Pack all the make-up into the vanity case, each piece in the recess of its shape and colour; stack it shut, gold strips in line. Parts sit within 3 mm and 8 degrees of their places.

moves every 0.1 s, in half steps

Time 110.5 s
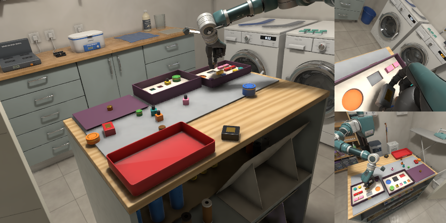C527 R542596542500600500549500587026t515518624i515574625m506545562r490542556l478542551e610524508

R499504543501538502500
R499506543500538500500
R500510540500536500500
R499516536502534499500
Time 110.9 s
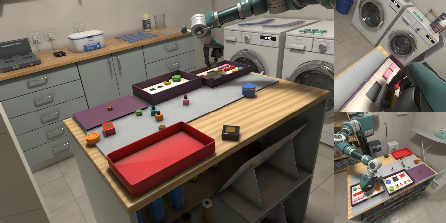C527 R541598552500600499570501571026t515518624i515574625m506545562r490542556l478542551e601527505

R500518529503528501500
R500522519503522501500
R503520508501514502500
R503518501500508500500
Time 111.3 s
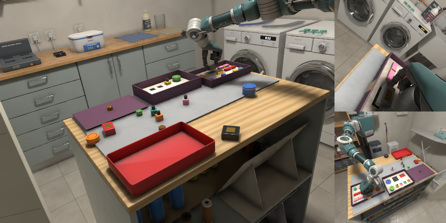C527 R541603556500600500580501560026t515518624i515574625m506545562r490542556l478542551e593532501

R502510499
hold
hold
hold
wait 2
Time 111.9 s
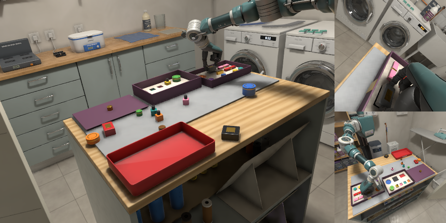C527 R541604556500600500580500560026t515518624i515574625m506545562r490542556l478542551e591533501

R504496495
hold
hold
hold
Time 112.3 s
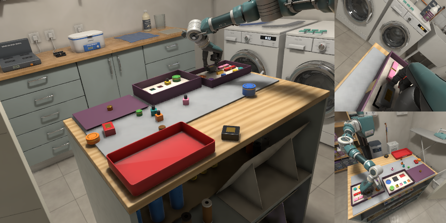C527 R541604556500600500580500560026t515518624i515574625m506545562r490542556l478542551e592533501

R501502494503500508500
R504506495505500516500
R505508497
R503506498
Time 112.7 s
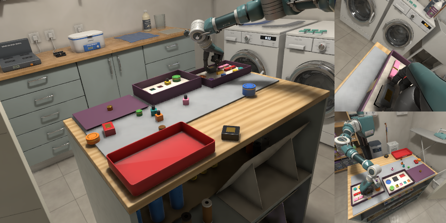C527 R542605556493600502580504560026t515518624i515574625m506545562r490542556l478542551e597532503

R501504494
R506502494
R507500496500500496500
R503500498496500491500
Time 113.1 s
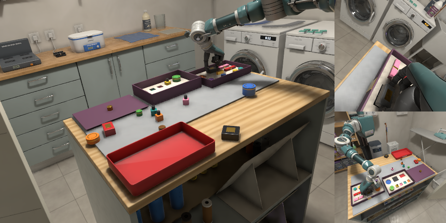C527 R542606555494600502580504560026t515518624i515574625m506545562r490542556l478542551e597533503

R496502498497500488500
R496502498498500489500
R498500497
hold
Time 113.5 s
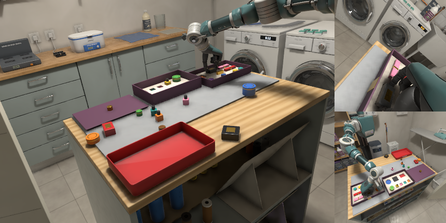C527 R541607556501600500580499560026t515518624i515574625m506545562r490542556l478542551e591534500

R502496496500500500500
hold
R501498497t501509499i501491498
Rt500503500i500497500
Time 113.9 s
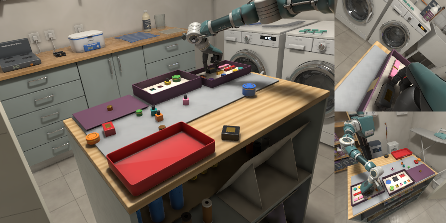C527 R541607556501600500580499560027t515518624i515574625m506545562r490542556l478542551e590534500

Rt500499500i500501500
Rt500499500i500501500
Rt500498500i500502500
Rt500498500i500502500
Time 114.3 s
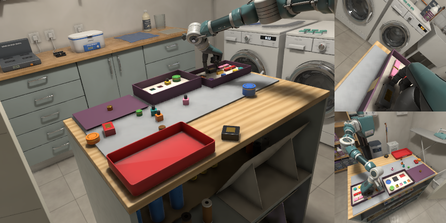C527 R541607556501600500580499560029t515516624i515576625m506545562r490542556l478542551e590534500

Rt500497500i500503500
Rt500499500i500503500m500499503r500499502l500499502
Rm500498507r500499504
Rm500499508l501498505
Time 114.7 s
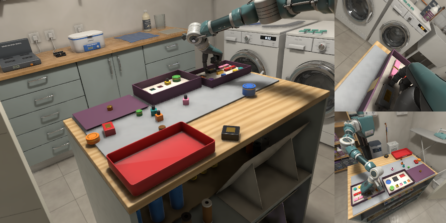C527 R541607556501600500580499560032t515514624i515579626m506544565r490541558l478541552e590534500

Rm500499507r500499506l500499503
R501498494m500500505l501498504
R498496494r500499505l501498503
R500488496r500500502l501499503
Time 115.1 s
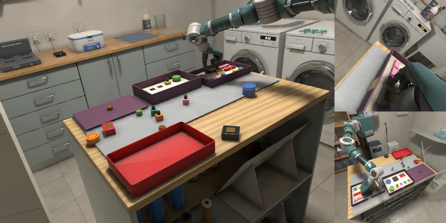C527 R541607556501600500580499560032t515514624i515579626m506543573r490540564l479539557e590534500

R501478494m500500501r500500502
R505460490500498500500
R510448482500496500500l500500501
R519450456500490500500
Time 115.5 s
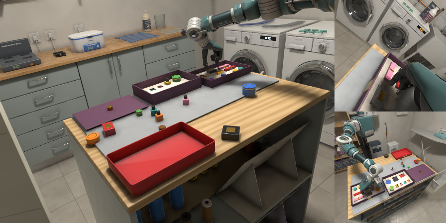C527 R542600554501600500579499561032t515514624i515579626m506543574r490540566l479539559e594530502

R531462430500486500500
R541476409500482500500
R543486401498482501500
R544496398498482501500
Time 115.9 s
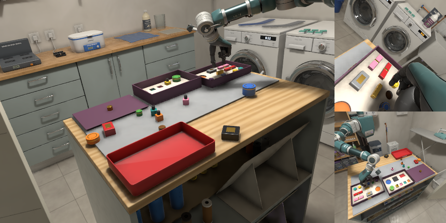C527 R548595541501600501573499569032t515514624i515579626m506543574r490540566l479539559e611525508

R543500396498480501500
R544504395499480498500e548492507
R544506395499480498500
R544510398499480498500
